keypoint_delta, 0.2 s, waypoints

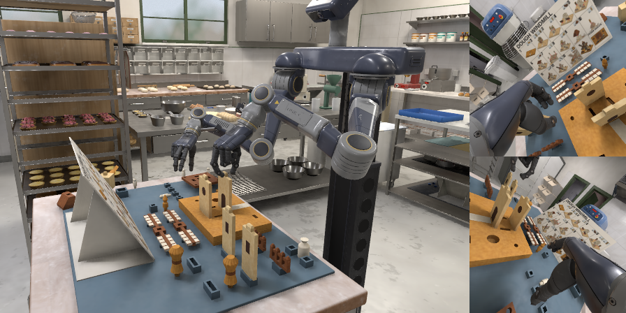R -182 426 1276, -9 95 -30, -28 -31 -91, 96, tips 15 -12 123, 23 106 124, 6 106 125, -10 40 66, -21 39 60. L -19 335 983, 0 100 -2, 89 1 46, 23, tips 15 -28 124, 24 -66 126, 6 -65 125, -10 -40 66, -21 -39 60. Base. Camera 1448, 0 28 96, 100 -1 0

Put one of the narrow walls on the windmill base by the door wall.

R500500500t500500500i500500500r500500500l500500500 L504504450504499503496499499t500500500i500499500m500500500r500501499l500500500 B500500500
